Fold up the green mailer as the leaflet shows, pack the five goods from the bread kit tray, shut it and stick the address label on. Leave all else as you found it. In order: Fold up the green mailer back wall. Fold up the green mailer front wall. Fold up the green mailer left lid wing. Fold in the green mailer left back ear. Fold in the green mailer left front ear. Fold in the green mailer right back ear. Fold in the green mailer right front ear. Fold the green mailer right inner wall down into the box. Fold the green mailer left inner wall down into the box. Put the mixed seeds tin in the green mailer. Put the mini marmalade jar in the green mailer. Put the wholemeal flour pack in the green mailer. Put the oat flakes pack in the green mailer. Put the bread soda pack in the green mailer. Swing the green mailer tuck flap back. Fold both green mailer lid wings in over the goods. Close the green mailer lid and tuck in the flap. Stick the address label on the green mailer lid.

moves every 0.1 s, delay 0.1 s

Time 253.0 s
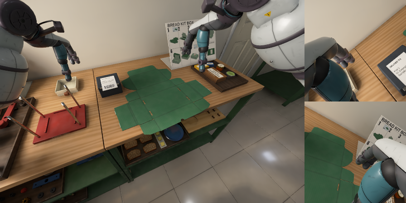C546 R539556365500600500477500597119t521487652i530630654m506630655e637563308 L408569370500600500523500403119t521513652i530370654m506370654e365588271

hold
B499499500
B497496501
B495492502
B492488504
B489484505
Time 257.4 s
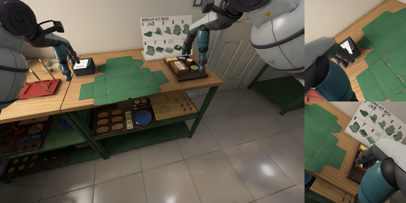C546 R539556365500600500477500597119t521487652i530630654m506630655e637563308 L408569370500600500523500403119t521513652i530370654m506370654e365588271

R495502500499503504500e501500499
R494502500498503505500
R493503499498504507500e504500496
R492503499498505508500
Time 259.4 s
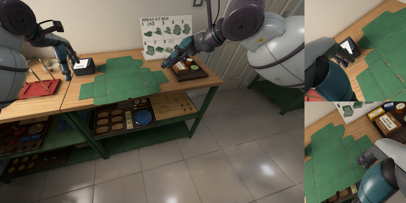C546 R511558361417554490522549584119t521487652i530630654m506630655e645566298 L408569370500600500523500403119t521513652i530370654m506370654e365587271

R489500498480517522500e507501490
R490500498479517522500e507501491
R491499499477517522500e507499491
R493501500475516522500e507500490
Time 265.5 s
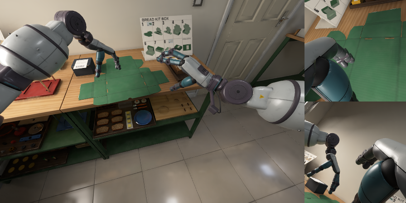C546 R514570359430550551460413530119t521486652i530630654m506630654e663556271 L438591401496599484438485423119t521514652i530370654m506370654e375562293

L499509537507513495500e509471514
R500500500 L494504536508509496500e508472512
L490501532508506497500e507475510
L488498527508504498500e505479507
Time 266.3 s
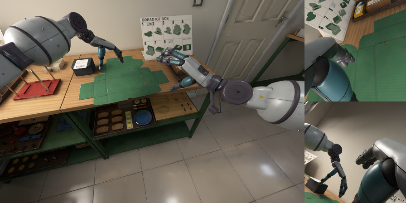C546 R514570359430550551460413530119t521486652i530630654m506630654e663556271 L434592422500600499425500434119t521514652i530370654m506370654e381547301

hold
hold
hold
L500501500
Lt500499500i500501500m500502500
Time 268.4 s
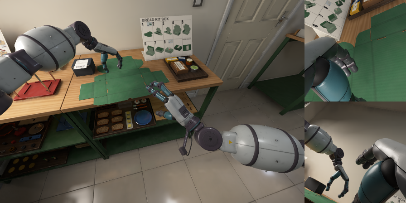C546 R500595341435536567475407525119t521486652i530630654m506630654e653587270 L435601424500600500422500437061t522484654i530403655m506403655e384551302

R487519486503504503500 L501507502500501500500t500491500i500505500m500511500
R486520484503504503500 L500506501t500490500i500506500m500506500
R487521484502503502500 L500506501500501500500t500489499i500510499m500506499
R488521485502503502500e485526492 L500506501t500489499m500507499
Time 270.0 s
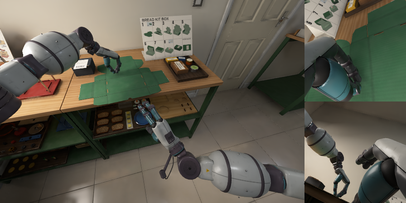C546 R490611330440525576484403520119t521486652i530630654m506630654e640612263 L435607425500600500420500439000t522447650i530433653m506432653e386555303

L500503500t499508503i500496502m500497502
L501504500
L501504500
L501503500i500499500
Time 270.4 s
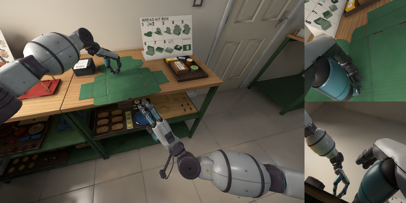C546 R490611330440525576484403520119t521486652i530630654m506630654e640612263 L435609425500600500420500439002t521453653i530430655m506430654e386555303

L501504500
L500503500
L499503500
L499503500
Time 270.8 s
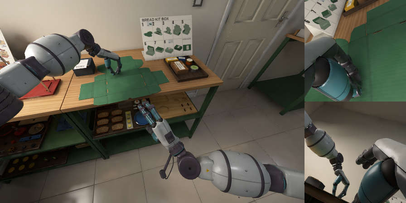C546 R490611330440525576484403520119t521486652i530630654m506630654e640612263 L435610425500600500420500439005t521455653i530429654m506430654e387556303

L500503500
L500503500
L500502500
L500503500e499498500
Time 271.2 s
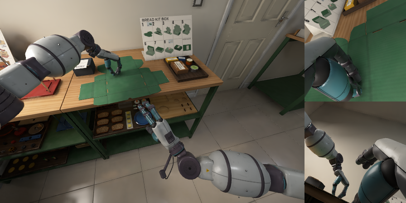C546 R490611330440525576484403520119t521486652i530630654m506630654e640612263 L435611425500600500420500439005t521455653i530429654m506430654e387557303

L500503500
L500500500
hold
hold
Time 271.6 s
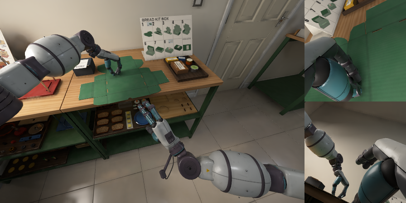C546 R490610330440525576484403520119t521486652i530630654m506630654e640611263 L435611425500600500420500439005t521455653i530429654m506430654e387556303

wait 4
L500501500
L500503500t501500500
L500504500
L500505500
hold
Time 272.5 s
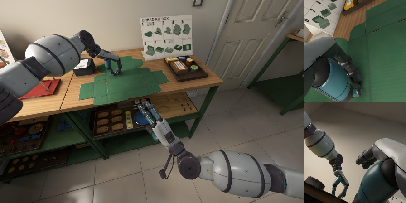C546 R490610330440525576484403520119t521486652i530630654m506630654e640611263 L435611425500600500420500439004t521454653i530429654m506430654e387556304

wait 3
L500505499
L501505497t501501500
L502505494
L504504492500501500500
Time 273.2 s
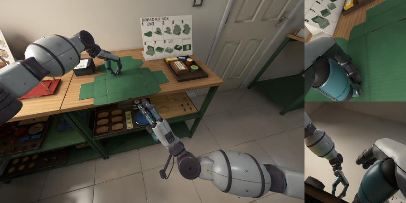C546 R490610330440525576484403520119t521486652i530630654m506630654e640611263 L436611425500600500420500439004t520454653i530430654m506430654e386556303

L505504489t502502501
L505505487500501500500i500499501
L505505485500501499500t503502501
L505505485499502499500
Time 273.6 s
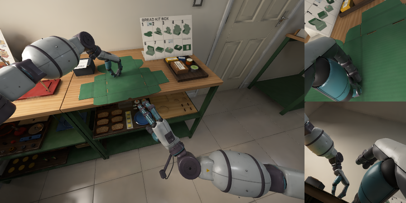C546 R490610330440525576484403520119t521486652i530630654m506630654e640611263 L437611420500600501420500440004t521454653i530430655m506430654e383556301

L505505485
L506505485499501500500t502502501
L506505484500501500500i501499500
L506505484
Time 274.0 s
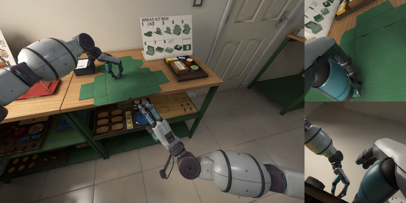C546 R490610330440525576484403520119t521486652i530630654m506630654e640611263 L440611414500600501419500442005t522455653i530429655m506430654e377558296

L505505484499501500500t501502501
L506505485499502500500
L506505485
L506505485
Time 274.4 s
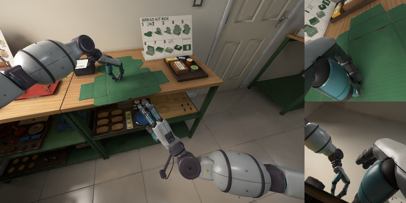C546 R490610330440525576484403520119t521486652i530630654m506630654e640611263 L442611409500600501418500443004t520454653i530429655m506430654e375558294

L505505486499501500500
L504505487t503503501i499500500
L503505490500501499500
L502505493t504503501i499501500
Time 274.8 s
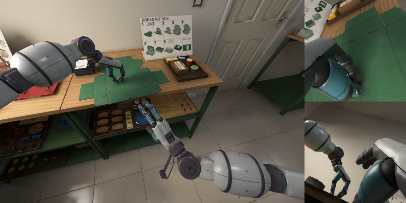C546 R490610330440525576484403520119t521486652i530630654m506630654e640611263 L444611404500600500417500444005t520454653i530429655m506430654e371559291

L502505495t504503500
L502505497499500500500
Lt504503500
L500505499i501500500
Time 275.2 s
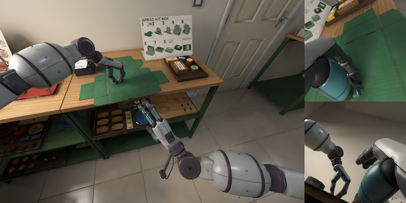C546 R490610330440525576484403520119t521486652i530630654m506630654e640611263 L444611403500600500417500445005t522456653i529430655m506430654e371559290

Li501499500
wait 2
R499500501 L500504499t501501501i500499500
R498500503t500501501i500499501m500498500 L499503500
R493500508500500501500t500502501m500499500 L497499502i500499500
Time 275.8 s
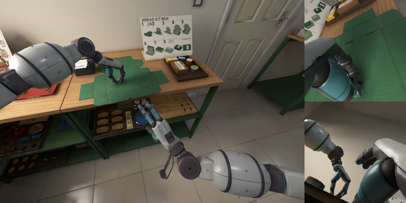C546 R490610330440525576484403520119t521486652i530630654m506630654e640612263 L444611402500600500417500445005t523455653i530429655m506430654e371559290

R488501513500499501500t500510503i500493502m500496501 L495495506
R482501517500499502500t500503501i500498501m500497500 L492492511t499501500
R479501520500499502500t500504501i500496500m500494500 L489492514500499500500t498499500
R477501521500499503500t500502500i500497499m500493500 L486494517500498500500
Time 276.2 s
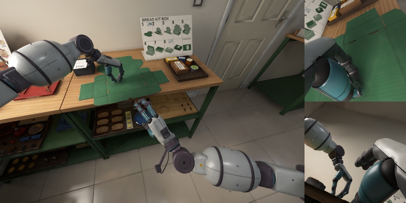C546 R484610337439524575486403519111t521492654i530622656m506626655e633617266 L441609406500600500417500444007t523456654i530429655m506430654e372558292

R477501522500498503500t500505500i500494499m500491500e476513516 L484497519500498500500
R477501522t500507499m500489500 L483499519500498500500i500501500
R477500522499499502500t500509500i500495499m500490500 L483500519500498500500
R475501522499499503500t500510500i500493500m500490500 L483501519500498501500
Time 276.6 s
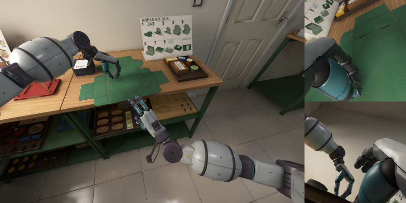C546 R474611346436522574489402519094t522500653i530615655m506613655e623623272 L435608413501600499419500442005t522455654i530429655m506430654e376558295

R475501522500498503500t500510500i500491500m500495500 L483501520501498501500e511495510
R476502521500498502500t500510500i500490500m500495500 L485503520501498501500
R478502520500499502500t500509500i500491500m500495500 L487505518500498500500
R480501518500499502500t500502500i500497500m500495500e479505515 L491508513
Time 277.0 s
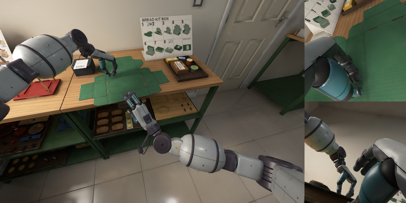C546 R464611354434519573492402519073t522512654i530604655m506606655e612628278 L429609421500600499420500440005t522455654i530430655m506430654e381557300

R483499517t500502500i500496500m500495500 L493509509
R488497516t500502500m500495500 L496507505
R491498514 L499504502
R494498512t500503500 Lt499499499
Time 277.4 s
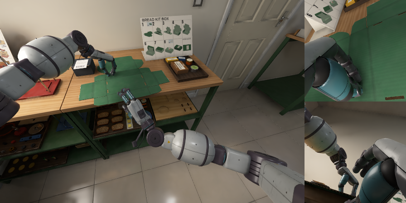C546 R459611361433518572494402519065t522515654i530600655m506600655e606629283 L427611424500600499420500440005t522455654i530430655m506430654e384557302

R495500509t500505499i500495499m500498499
R496500505t500499500i500499500m500500499
Rt500500499
Rt500499500m500501500 L500502501t498499500
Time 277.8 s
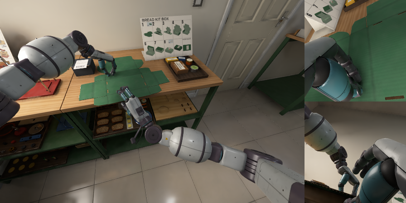C546 R457610363433518572493402519061t522517653i529598655m506599654e605629284 L427611424500600499420500440005t522455653i530430655m506430654e384557302

Ri500501500
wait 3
L499504500
hold
L499505500
L500506500
hold
hold
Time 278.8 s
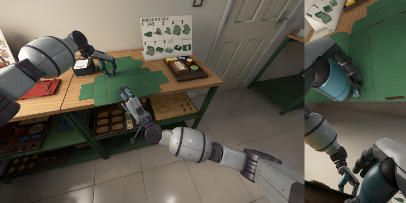C546 R457610363433518572493402519062t522517653i529599655m506600654e604629285 L427611424500600499420500440004t521455653i530430654m506430654e384557302

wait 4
R500500502499500501500
R499499504
R498498505
R498498506
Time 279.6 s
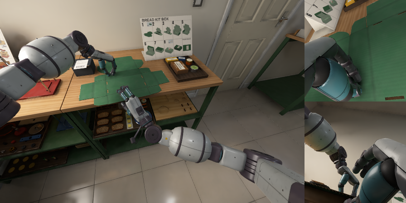C546 R457610364433518572494402520062t522517653i529599655m506600654e604629285 L427611424500600499420500440004t521455653i530430654m506430654e384557302

R499497505
R499495503
R499494502
R499494501
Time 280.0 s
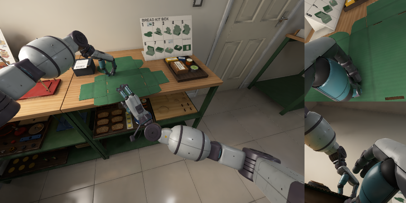C546 R457608365433518572494402520063t522516653i529599655m506600654e603629286 L427611424500600499420500440004t521455653i530430654m506430654e384557302

R500494501
R500494501
R501494501
R500495502
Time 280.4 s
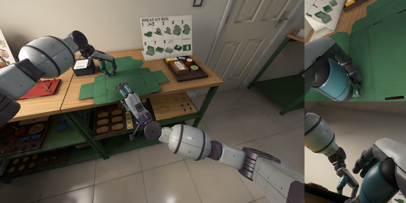C546 R457606365433519572494402520063t522516653i529599655m506600654e603629286 L427611424500600499420500440004t521455653i530430654m506430654e384557302

R500495502 Lt500501500
R499495502 Lt500501500
R499495502499499500500t499501500
R499495504e500496506 Li500499500
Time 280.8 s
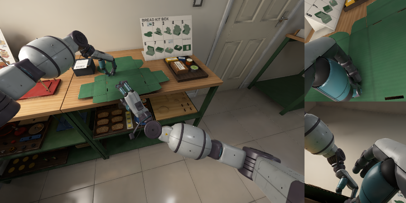C546 R456603366433519572494402520063t522516653i529599655m506600654e603629286 L427611424500600499420500440005t521455653i530430654m506430654e384557302

R499496506
R499497506
R499497506 Lt501500500
R498497506499500500500 L499506500
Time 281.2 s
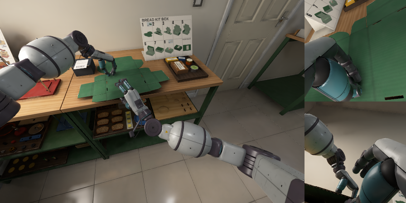C546 R456602367433519571494402521063t521516653i529599655m506600654e603627288 L427611424500600499420500440005t521455653i530429654m506430654e384557302

R498498506
R498498506t500502500
R499498507499501499500
R499498507
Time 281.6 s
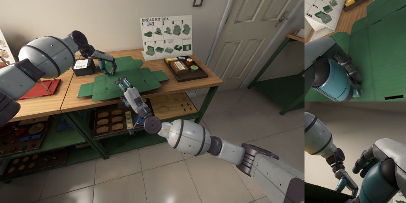C546 R456600369433520571494403521063t521516653i529599655m506600654e602627289 L427611424500600499420500440005t521455653i530429654m506430654e384557302

R498498506 Lt500500501
R498499506
R498499506499500500500 Li499500501
R498499506
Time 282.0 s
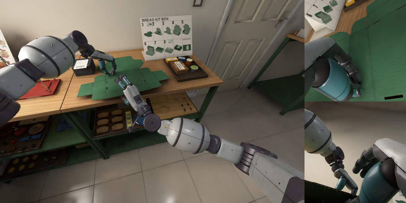C546 R455600372433521572493403522063t521516653i529599655m506600654e601627291 L427611424500600499420500440004t521454653i530429654m506430654e384557302

R498498505 Li500501500
R499499504t501503500
hold
hold
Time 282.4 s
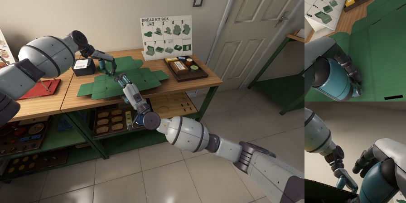C546 R455599373433522571493403523063t521516653i529599655m506600654e600627291 L427611424500600499420500440004t521454654i530430655m506430654e384557302

hold
Rt500501500 Lt501501500
R499500501499500500500t500505499i500497499m500499500
R499500502498500499500t500514499i500491499m500496500
R499500502497500499500t501517498i500490499m500495500 L500507500t500502500
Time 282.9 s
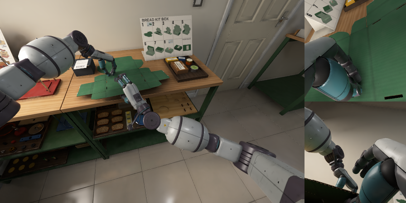C546 R454599373433523571493403524057t521519653i529596654m506599654e600627291 L427611424500600499420500440004t522454653i530430655m506430654e384557302

R500500502497500499500t501522497i500487499m500493499 Li500499500
R500500502497500499500t501517497i500491499
R501500502497500499500t501513497i500494499
R501500501497500499500t501506498i500498499
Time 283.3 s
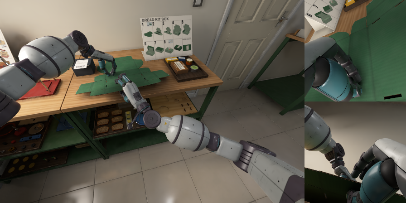C546 R455599374434526570492404528029t523538651i529583653m506592653e601626292 L427611424500600499420500440005t521455653i530430654m506430654e384557302

R501500501497500499500t500504499e504494506
R500500502497500499500t500502500
R500500502497500499500t500503499
R500500502497500499500t500502499i500501500
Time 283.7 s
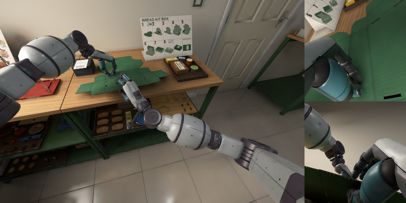C546 R455599374434530569491406532028t523539650i529583652m506592653e602624294 L427611424500600499420500440005t521455653i530430654m506430654e384557302

R500500502497500499500t500503499i500499500 Li500498500
R500500502497500499500t500501500i500501500
Rt500503500i500499500
R500500502498500499500t500505499i500498500m500499500
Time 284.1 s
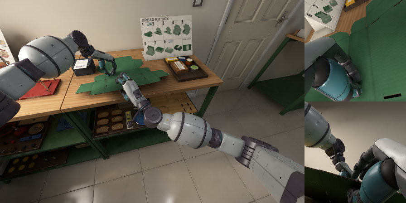C546 R455599374434533568490407535028t523539650i529583652m506592653e602623295 L427611424500600499420500440005t521455653i530429654m506430654e384557302

Rt501516496i500487498m500488499 Li500500501
R499500502 Li500501501
Rt501514496i500489498m500489499
R499498502499500500500t501511497i500493499m500492499
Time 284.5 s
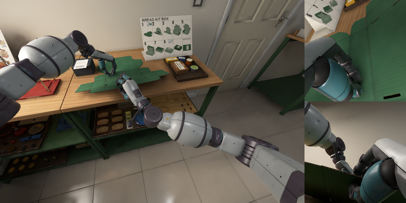C546 R455599374435534567489407536006t523550648i529571651m506581652e603622296 L427611424500600499420500440005t521455653i530430655m506430654e384557302

R499494503495500499500t501510497i500494498m500494499
R498490505492500498500t501510497i500492498m500494499 Li500499500
R498485508489500496500t501512496i500491497m500495499
R497483509487499495500i500490497m500496500e504465532
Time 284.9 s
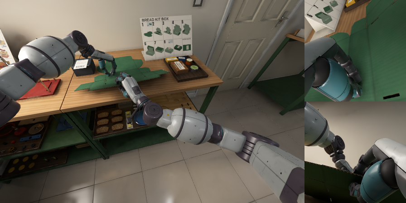C546 R454596376435542564487411545000t523552649i530570651m506573651e603617302 L427611424501600500420500440005t521455653i530430655m506430654e384557302

R496481512486499495500t501513496i500489497m500497500 Lt501500501
R496481513486500495500m500497500 Li500499500
R496481514487500495500t501515494i499488496m500496499 L499507500
R495481514487500495500t501516494i499487496e496463530
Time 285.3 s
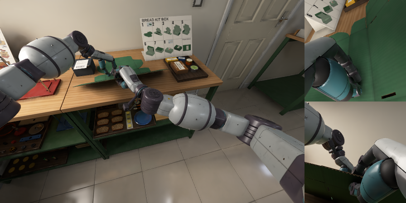C546 R453589379438555556483421558000t523552649i530570652m506572652e603607311 L427611424500600500420500440005t521454654i530429655m506430654e384558302

R495483515487500496500m500496499
R496483516488500496500 Li500501500
R495484517488500496500t502518493i500486495m500495499
R494484518488500495500t502519493e492464524 Lt501502500
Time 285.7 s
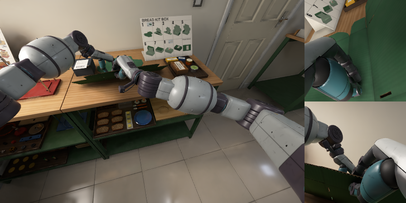C546 R451582385441567544478434572000t523551650i529569653m506571652e601591324 L427611424500600499420500440004t521454654i530429655m506430654e385557302

R494485518487500495500
R494486518488500496500 L499507500
R494488517490500496500 Lt502502500
R495491514492500497500
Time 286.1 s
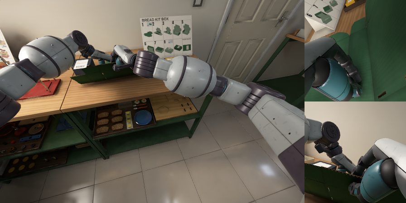C546 R450576390445577533475447581000t523552651i530569653m506571653e597579331 L427611424500600499420500440005t521455653i530430655m506430654e384557302

R497495510495500498500
R499498505497500499500t502520492i499484494m501494498 Li500499500
hold
R500501502
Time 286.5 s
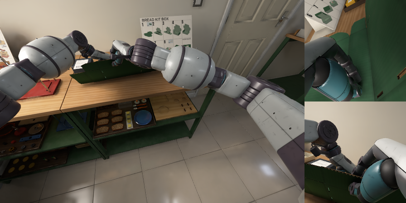C546 R449574392446579529474452584000t523551651i529569654m506570653e595575333 L427611424500600500420500440005t521455653i530430655m506430654e384557302

Lt502501501i500499500
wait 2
L499505500
L499502500t502503501i500498500m500498500
L499491500t502504501
L498477501500499500500t501505501
Rt502521491m500495498 L496462501501498500500t500505500i500498500m500497500
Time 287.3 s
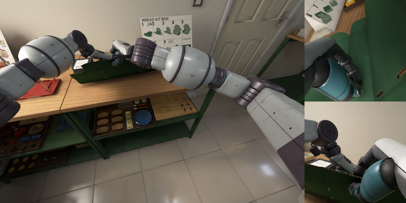C546 R449574392446579529474452584000t523551651i529568654m506570653e595575333 L427609424500600499420500440009t523457654i530427655m506428654e384556301

L496454500501497500500t499501499i500499500m500499500e493477499
R500500499 L496450501501494499500t499502499i500496500m500496500
R501501498499500500500 L497451503502490498500t499500500i500499500m500498500
R501504496496500499500 L496454503503486498500t499504500i500496500m500495500e484479491
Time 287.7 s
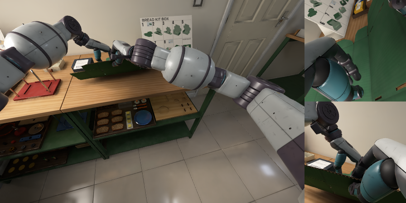C546 R449575393446579529474452584000t523551651i529568654m506571654e595576333 L425591425501600501424501435014t522459653i530425654m506425654e381548301

R502506493493500498500e502492503 L494454502503484498500t499502500i500499500m500498500
R503508489491500497500 L495455501503483497500t499505500i500495500m500495500
R504509487489500496500t503523490i500486494 L497456502504483497500t500501500i500499500m500499500
R504510486488500496500 L503456505504484497500t500504500i500496500m500496500
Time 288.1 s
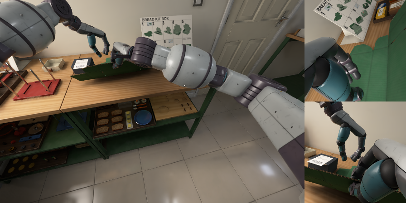C546 R450577389448583522473460588000t522550651i529568654m506571654e596573333 L423573426504600505441506420022t521463653i530421654m506421654e374539296

R504510486487500496500 L507455507504484498500t500501500i500499500m500499500e497475497
R505513486487500496500 L512455509504484498500t500504500i500495500m500496500
R505513488487500496500 L514456510505485499500t500501500i500499500m500499500
R504514489486500496500 L513464509504487499500t500504500i500496500m500496500
